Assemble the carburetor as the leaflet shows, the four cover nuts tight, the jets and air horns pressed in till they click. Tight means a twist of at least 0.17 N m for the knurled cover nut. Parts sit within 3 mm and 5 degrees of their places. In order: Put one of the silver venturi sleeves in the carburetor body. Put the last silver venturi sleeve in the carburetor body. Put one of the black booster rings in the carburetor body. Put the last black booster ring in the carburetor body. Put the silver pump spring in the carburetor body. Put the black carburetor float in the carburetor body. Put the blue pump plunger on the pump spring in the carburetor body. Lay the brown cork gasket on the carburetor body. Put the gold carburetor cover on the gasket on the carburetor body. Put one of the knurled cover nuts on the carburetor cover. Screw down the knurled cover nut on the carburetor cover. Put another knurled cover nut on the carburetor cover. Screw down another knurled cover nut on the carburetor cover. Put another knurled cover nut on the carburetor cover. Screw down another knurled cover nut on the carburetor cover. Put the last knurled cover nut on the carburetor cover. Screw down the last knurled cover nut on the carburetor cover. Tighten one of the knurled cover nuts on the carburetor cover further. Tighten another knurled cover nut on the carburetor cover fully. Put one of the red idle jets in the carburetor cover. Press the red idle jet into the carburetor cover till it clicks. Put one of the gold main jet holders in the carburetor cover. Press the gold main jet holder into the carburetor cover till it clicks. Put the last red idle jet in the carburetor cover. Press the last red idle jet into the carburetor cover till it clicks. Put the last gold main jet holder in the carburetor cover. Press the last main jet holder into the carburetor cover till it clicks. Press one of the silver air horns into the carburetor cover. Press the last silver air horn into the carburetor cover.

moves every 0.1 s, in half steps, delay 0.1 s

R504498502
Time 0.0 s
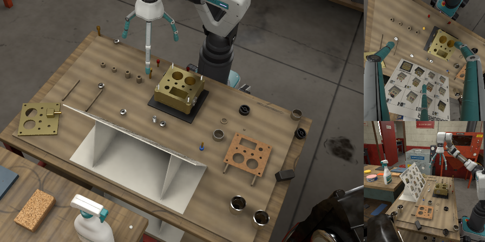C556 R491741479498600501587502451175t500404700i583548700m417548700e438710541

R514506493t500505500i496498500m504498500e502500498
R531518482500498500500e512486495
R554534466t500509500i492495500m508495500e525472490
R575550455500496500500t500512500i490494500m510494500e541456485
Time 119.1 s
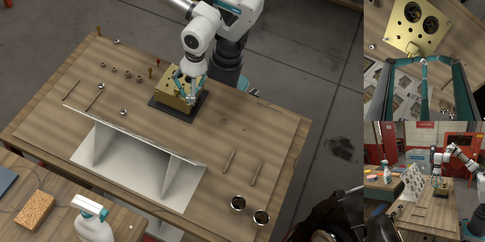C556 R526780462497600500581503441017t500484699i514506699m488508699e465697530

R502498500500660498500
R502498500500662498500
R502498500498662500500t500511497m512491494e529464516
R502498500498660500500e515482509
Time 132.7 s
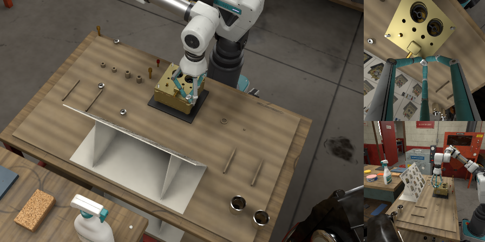C556 R526781463497600500587503451016t500486699i511505698m486511699e461704527

R502500498498666498500
R502500498498666500500i487496495m512486495e536440524
R502500498500664500500
R500500498500664500500e544440523
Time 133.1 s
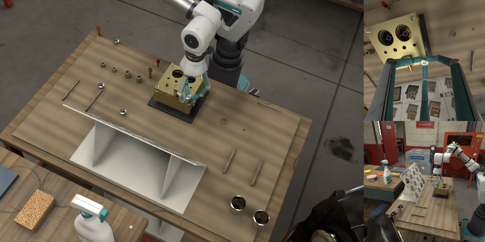C556 R526781461499600502515502401016t500486699i512505698m486510699e467694531

R500500500500664500500
R498500500498666500500i486497496
R498500502498666500500e525472512
R498500502498666500500e508490505
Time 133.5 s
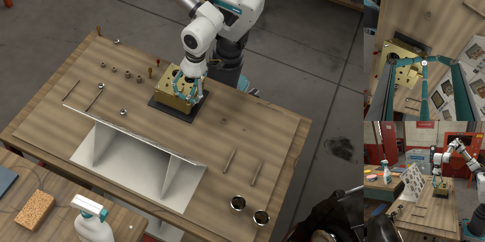C556 R526781460501600502432502427017t500486699i512506699m486510699e474686534

R498500502500664500500e502500500
R498500504500656500500t500507498i489497496m509489496
R500496504500616500500t500501500i499500500m501500500
R502492506500560500500t500498501i503501501m497503501
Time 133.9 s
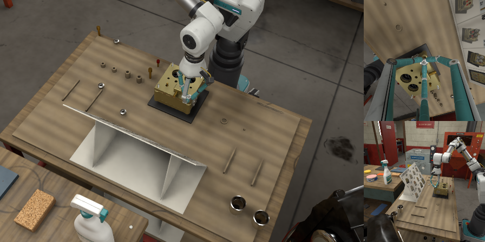C556 R524781460502600500400502501013t500487699i511505698m488508698e476684535

R502490506500484500500t500498500i503502500m497504500
R502488504500418500500t500497500m496502500e463534486
R502490502500376500500t500498499i501502499m497502500e451550479
R502492502500356502500t500498500i501501500e448558475
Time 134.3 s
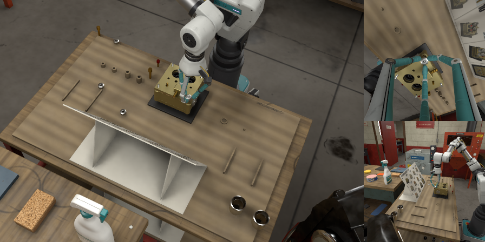C556 R524779461502600501403502477023t500483699i515508699m484511699e472687534

R502498502500350502500t500498500i502501500e452562473
R502500500500348502500i502501501m499500501
R502500500502348500500t500498500e458564473
R504498500502348500500i501501500
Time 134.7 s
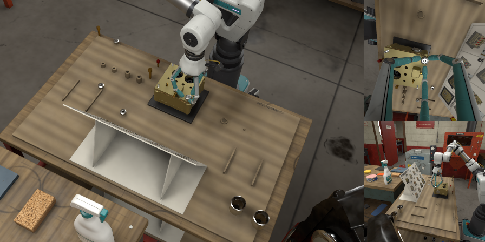C556 R525779461500600502451502413027t500481699i517509699m482511699e465696531

R504498500502348500500e468558476
R504500500500348502500
R502500500500348502500m499500500
R502498502500346502500e476558478
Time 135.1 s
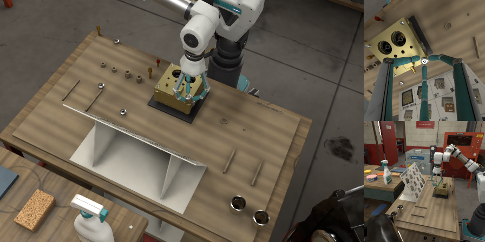C556 R526780461498600501532502405028t500480699i518510699m482511700e460705527

R502498502500346502500
R502498502502346502500e481552481
R502498500502348502500
R502498500502348500500e487552481
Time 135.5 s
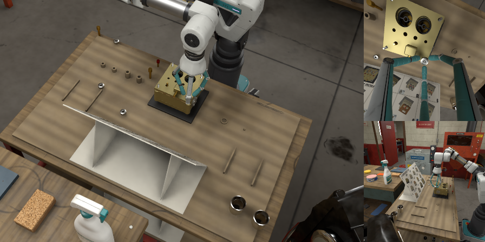C556 R526779462497600500592503460028t500480699i518510699m482511700e457713524

R502498500500348500500
R502498500500346500500e491548483
R502498502500346502500
R504498502500346502500
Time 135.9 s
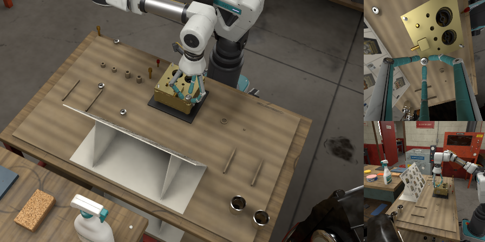C556 R525779463498600498591503541028t500480699i518510699m482511700e456721521

R504498502500348502500e497540484
R504498500500348502500e498518494
R504498502500348502500e498514496
R504498502500346502500e498500502
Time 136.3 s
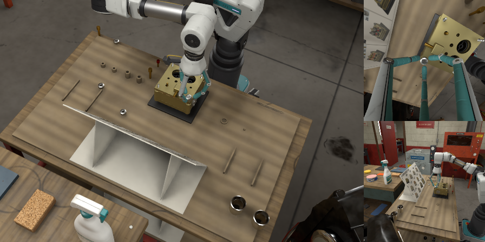C556 R524779463499600497531503595028t500480699i518510699m482511700e456725519

R502500502502346502500e498504500
R502498500502346500500i501500501
R502500502502348500500e495530492
R502500500500354500500
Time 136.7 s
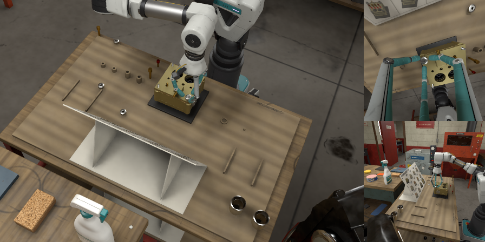C556 R524779462501600498450502586028t500480699i518510700m482511700e456727518

R502504502500394500500
R504510502500438500500t500501501i497499500m503498500
Rt500504501i495497500m504497500
R504506500m504497500
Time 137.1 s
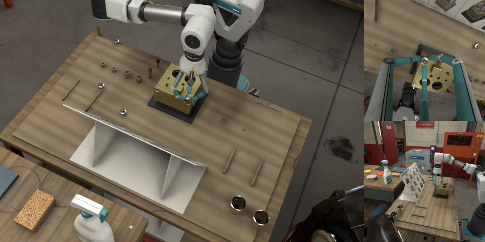C556 R524781462502600499417502555024t500481700i515509700m484509700e455731517

Rt500502499i498499499m502499499
Rt500505498i493496498m506497498
hold
Ri494495498
Rt500506498i493495497m506497498
Rt500507498i491494496m507496497
Ri491493496m508496497
hold
R502498502500508500500
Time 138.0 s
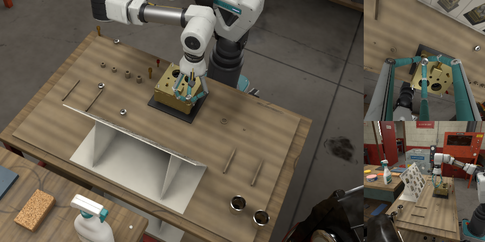C556 R524781462502600499416502554018t500484699i513508699m487507699e455731517

R502498502500550500500e497486508
R502498502498598500500
R504498500498636500500e501462514
R504498500500654500500
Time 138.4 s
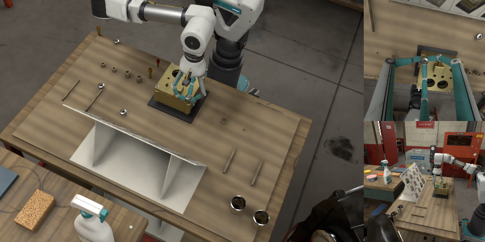C556 R524781462502600498444503583018t500484699i514507699m488508698e455728518

R504498500500662500500i490496497m506495498e503456516
R504498498500664500500t500508498i488495496m508493497
R502498500500666500500t500509497i487494495m509493496e505454518
R502500498498666500500t500506498i490496497m507496498
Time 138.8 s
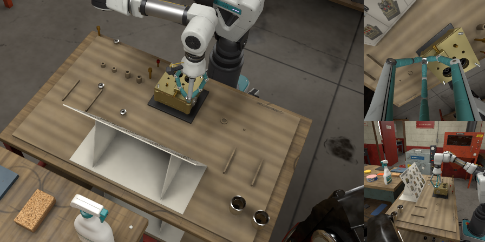C556 R525781462499600497529503596012t500487698i512505698m490506698e456721520

R502500498498666500500t500507498i489495497m508495497e509450519
R502500498498664500500t500508497i488494496m510494496
R502500498500664498500m511493496e513450519
R500498498500664498500i487493495
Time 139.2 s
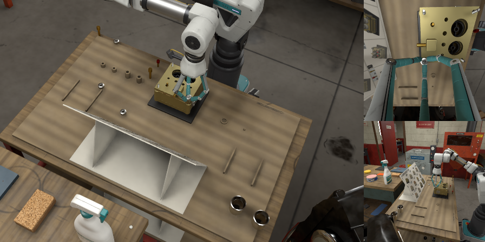C556 R525781462497600498593503537014t500486698i513506699m490507698e458712523

R500498500500666500500t500509498e517448521
R500500500498666500500
R500500502498666500500e522446523
R500500502498664500500
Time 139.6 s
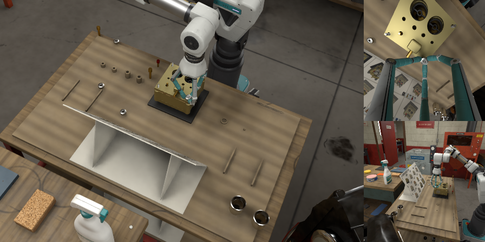C556 R526781462497600500587503450017t500485699i514506699m489508699e461704527

R500500502500664500500e530442524
R502500502500664498500i484493495m511490495
R502500502498666500500e542438525
R502498502498666500500
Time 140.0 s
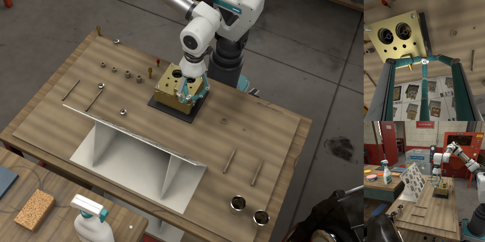C556 R525781461499600502515502401017t500485699i514507699m488507699e466694531

R502498502498666500500e550438527
R502498502498664500500e537456520
R502498502498664500500e527470512
R502500502498664500500e518482507
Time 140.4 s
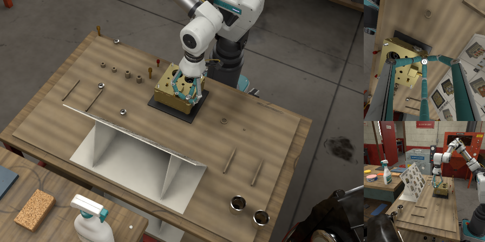C556 R525781461500600502432501427017t500485699i514507699m488507699e473686534

R502498502498666498500e508492503
R502498504500658498500t500507497i489495496m509494496
R504496502500616498500t500500499i499500500m501500500
R504492502500560500500t500497501i503502501m497503501
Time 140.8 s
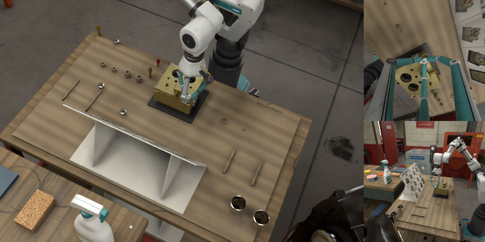C556 R524781461502600500400502502013t500486698i512506699m490506698e476683536

R504490502500480502500t500497501i503502501m496502501e467532486
R502488502500412502500t500497501i503502500m496502501
R500490502500368500500t500497500i502502500m497501500
R500494500500348500500t500497500i502501499m497502500e440572472
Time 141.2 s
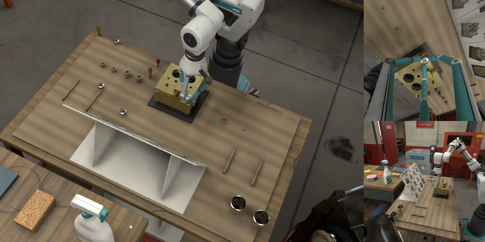C556 R524780461502600501403502474023t500482699i517509700m485508699e470689533

R502496500500342500500
R504498500500338502500
R504498500502338502500e462568472
R502498500502338502500i500501500m499500500e468564474
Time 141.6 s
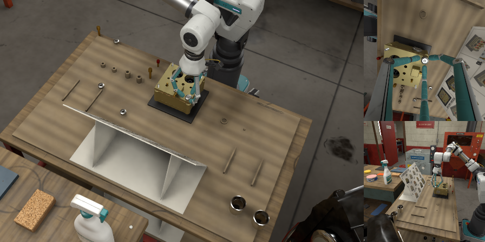C556 R525779461500600502458501409027t500480699i518510699m483510699e463700529

R502498500502338502500
R502498498500338500500t500499500e476558476
R502500500500338500500e478554477
R504500498500338500500e483542481
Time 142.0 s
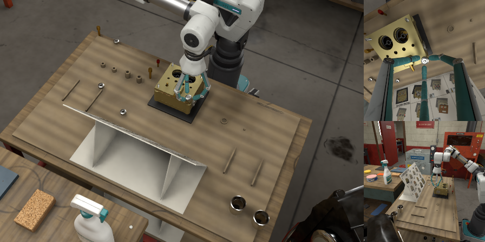C556 R525779461498600501543502410028t500479699i518510699m483510699e459708526

R504500500500336502500
R504500500500344502500e491544481
R504504500500386502500
R502510500500434502500t500502500i499499500m501499500
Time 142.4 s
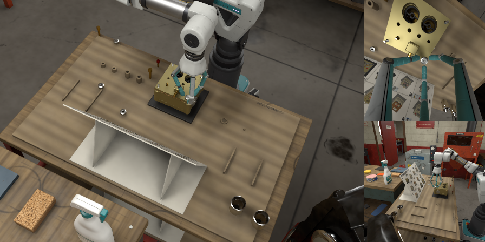C556 R525780462497600499596502471028t500479699i518510699m483510699e457715523

R504508502t500505500i497498500m503498500
hold
Rt500505500i497498500m503499500
Rt500499500i497498500m503499500
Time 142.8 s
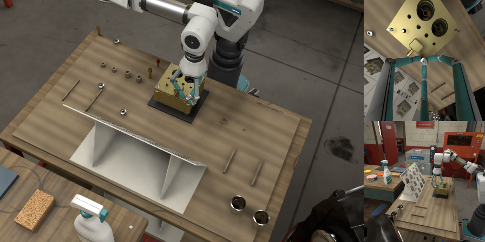C556 R525781462497600499599503483021t500483700i515508699m485508699e457716522

Rt500502499i497499499m503499499
Rt500507497i493496497m508495497
Rt500512496i488493495m512493495
hold
R502498502500508500500t500511497i487492495m514492495
R502498502500548500500t500512496i485492494m515491494
R502498502500596500500e505472512
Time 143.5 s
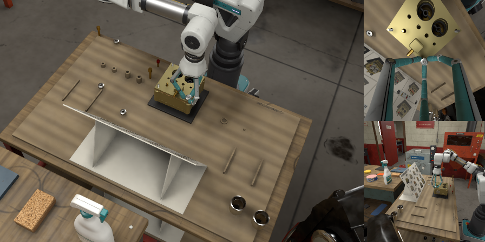C556 R525781462497600499598503481018t500485698i514507698m487508698e457716523

R504498500500632500500
R504498500500650498500i484492494m514489494e515450519
R504498500500656498500
R502498500498660498500
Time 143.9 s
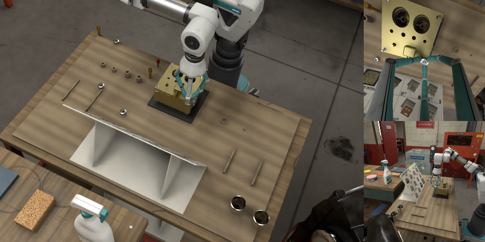C556 R526781462497600501564503423017t500485698i514507698m487508698e459708525

R502498500498660500500e521448521
R502498500498660500500
R502498500500660500500e530444522
R502498500500660500500
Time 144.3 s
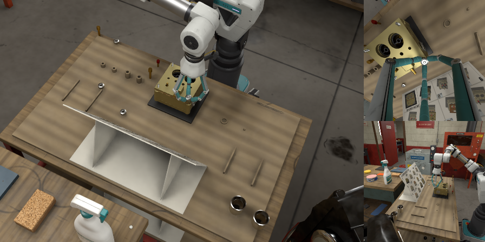C556 R525781461499600502482502402017t500485698i514507698m487508698e463700528

R502498500498660500500e538442524
R502498502498660500500
R502498502498660500500i484494494m514489494e546440525
R502496500498652500500t500509497i488495496m510491496
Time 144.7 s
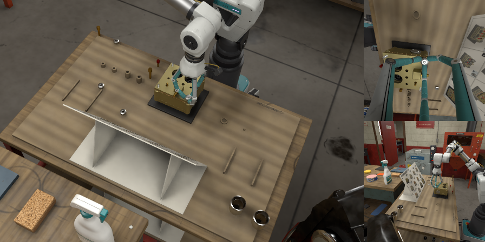C556 R525781461501600501413502450011t500488697i511506697m490506697e470690532

R502494500500612500500t500500501i499499500m501499500
R502490500500558500500t500497501i504501501m497503501
R502490502500484500500t500496501i504501501e490508501
R502490502500422500500t500496500i503502500m497502500e469530490
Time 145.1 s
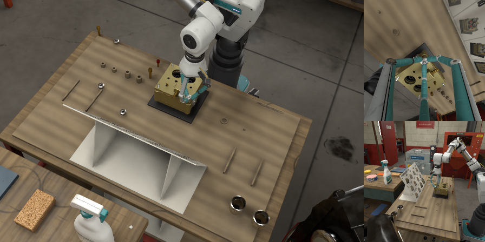C556 R524781461502600501400502504017t500485699i513507698m487507698e474686534

R502492502500380500500e455548483
R502494500500360500500m499501500e452558477
R502498500500354500500
R502498500500352500500e458562475
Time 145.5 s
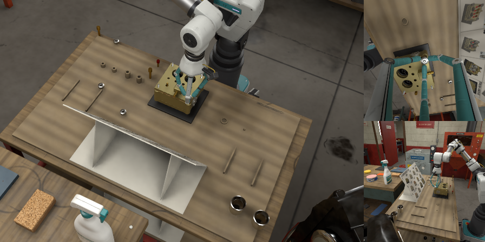C556 R525780461501600501416502446022t500482698i516509698m485509698e467693532

R502498500500350502500t500499501i501501501m498501501
R504498500500350502500t500498501i502501501e468560474
R504500502500350502500i502501501m498501501
R502500502502350502500e472558478
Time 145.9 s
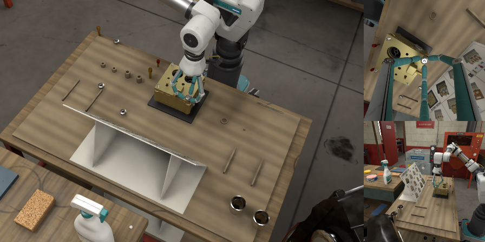C556 R525780461499600502482501402025t500481699i517509699m484510699e462702528

R502498502502350502500t500499500i501501500m499501500
R502498502502352500500e481550479
R504498500502352500500m499500500
R502500500500358500500
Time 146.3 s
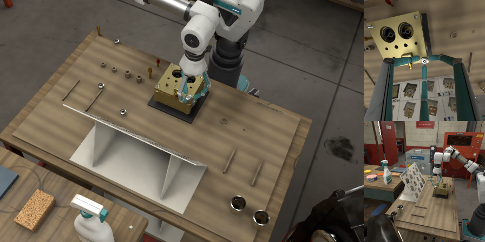C556 R526780462498600501559502420028t500480699i518510699m483511699e458710525

R502506502500396500500
R502510502500438502500t500503500i498499500m502499500
R504510502t500505500i493496500m504498500
R504504502500492502500t500505500i496498500
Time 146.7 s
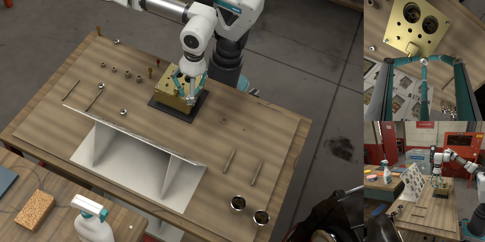C556 R525781462497600500592502462025t500481699i517510699m483510699e457716523

Rt500505500i496498500m504498500
Rt500502499m503498499
Rt500507497i491494496m510494496
Rt500512495i484490493m516491493
R504498500t500513495i483490493m517490493
Rt500513496
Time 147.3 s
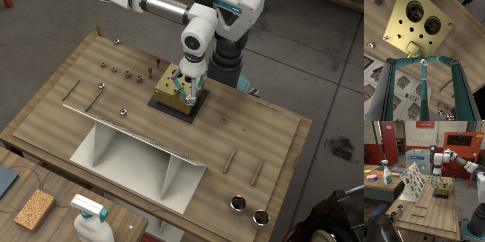C556 R526781462497600500593503464017t500486698i512507699m486508699e457716522

R504498500500502500500t500515495i480488492m521488492
R504498500500510500500t500523491i471483486m530483486e498494504
R504498500500520500500t500524490i470482485m531483485
R504498500500534500500t500525490i469483485m531483485
R504498500500544500500m531482485
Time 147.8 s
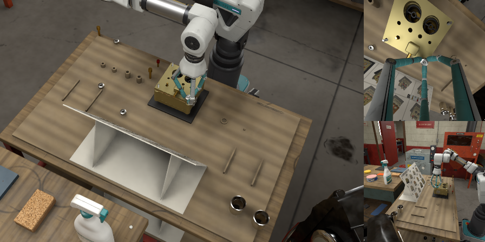C556 R526782462497600500589503455016t500486698i513506699m487508699e457715523

R504498500498550500500
R502498500498554500500i472484486
R504498500498554500500
R504498500500554500500e505484508
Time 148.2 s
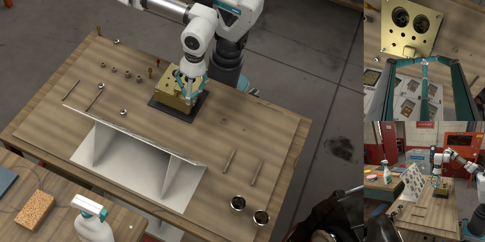C556 R526781462497600501573502432009t500489697i511504698m491507697e458712524

R504498502500546500500
R504498502500538500500
R504498502500530500500
R504498500500526500500
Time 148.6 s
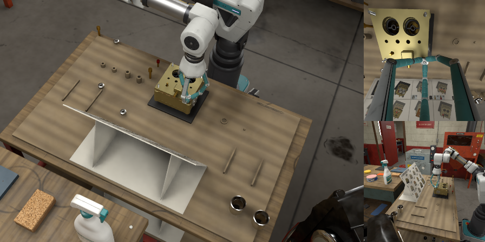C556 R526781462498600501556502417009t500489697i511504698m491507697e459710525

R506498500500526500500
R506498502500526500500
R506498502498526500500
R508500501500524500500i469485485
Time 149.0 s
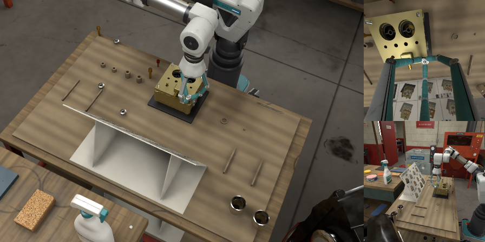C556 R525781461498600502543502410016t500485698i513504699m489510698e459709525

R510500501500524500500
R510500501500524500500
R508500501500524500500e502494502
R508502499500524500500e502492504
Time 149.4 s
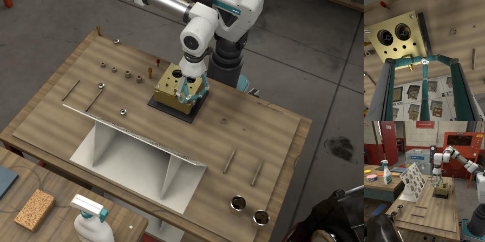C556 R525781461498600502531502405016t500485698i513505699m488510699e460707525

R508500499500526500500
R508500499500526500500
R506500500500526500500
R506500500500524500500
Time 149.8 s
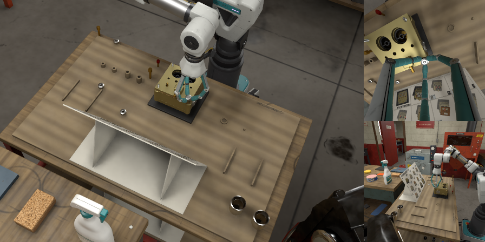C556 R525781461498600502517502402017t500485698i513505699m488509699e461706526

R506500500500524500500
R506500500500524500500
R508500499498526500500
R508500499498526500500
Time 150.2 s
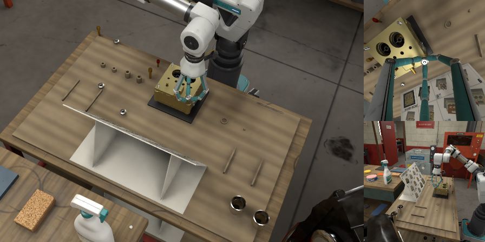C556 R525781461499600502504502400017t500485698i514505699m488509699e461704526

R508500499500526500500
R508498497500524500500
R508498497500524500500e504490504
R508498499500524500500
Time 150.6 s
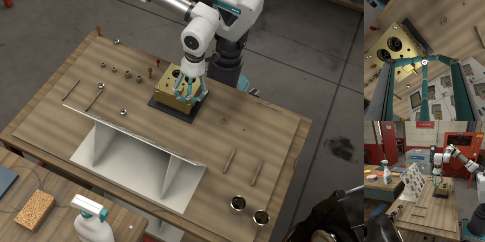C556 R525781461499600502490502401017t500485698i514505699m487509699e462703527

R508498499500526500500
R508500497500526500500
R508500497500526498500
R508500499500524498500
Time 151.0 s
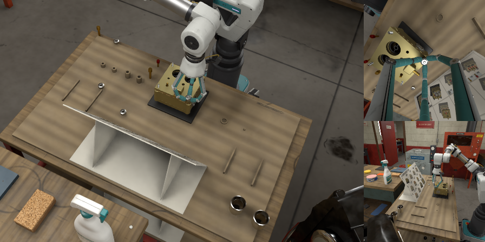C556 R526781461499600502476502403013t500489697i512505699m488508699e463701527

R506498500498524500500
R506500500498524500500
R506500500500526500500m529480485
R506500498500526500500
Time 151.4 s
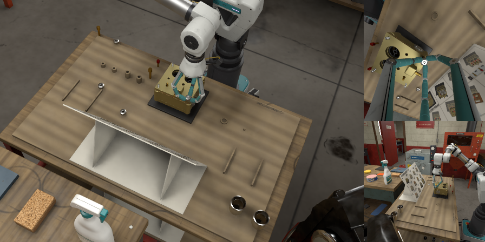C556 R525781461500600502463502407014t500488697i513505699m488509699e463700528

R506500498500526500500
R506500498500526500500
R504500500500524500500e504490506
R502502500500524500500
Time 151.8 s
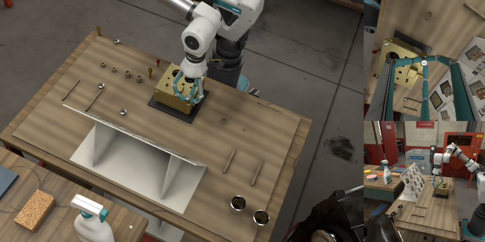C556 R526781461500600502450502413017t500486698i512504699m487513699e464699528

R502502498500524500500m531476484
R502500498500526500500
R502500498500526500500
R502500498498526500500
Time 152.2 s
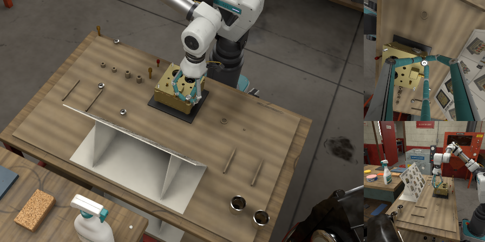C556 R526781461501600502438502421017t500486698i512503699m489515699e465697529

R502500498498524500500
R502500498498524500500
R502500496500526500500
R502500496500526500500
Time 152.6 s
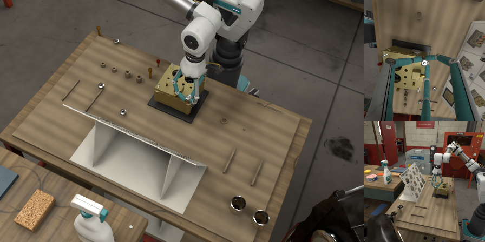C556 R526781461501600502428502430017t500486698i513501698m491516699e466696530

R502500496500526500500
R502498498500526500500m526473485
R502498498500524502500
R502498498500524502500e508488505
